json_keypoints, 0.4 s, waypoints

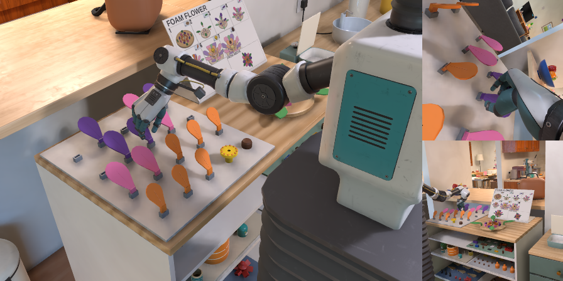R 641 -47 61, 28 0 -96, 0 100 0, 15, tips 15 26 124, 15 69 125, 7 43 74, -10 40 66, -21 39 59. Base. Camera -156 610 774, 52 -61 -59, -77 -64 -2
{"arm": {"points": [607.4, -47.0, 176.1, 640.5, -64.9, 60.8, 640.5, -29.6, 60.8], "thumb": [15.1, 25.6, 124.0], "index": [14.9, 68.5, 125.2], "middle": [6.6, 43.3, 74.3], "ring": [-9.8, 40.0, 66.0], "little": [-21.5, 39.3, 59.3]}, "base": [0.0, 0.0, 0.000]}

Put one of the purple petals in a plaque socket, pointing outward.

{"arm": {"points": [607.7, -47.2, 156.3, 640.8, -64.9, 41.0, 640.8, -29.9, 40.9], "thumb": [15.1, 25.2, 124.0], "index": [14.6, 68.4, 125.1], "middle": [6.5, 43.4, 74.5], "ring": [-9.8, 40.0, 66.2], "little": [-21.0, 39.1, 59.4]}, "base": [0.0, -0.1, 0.000]}
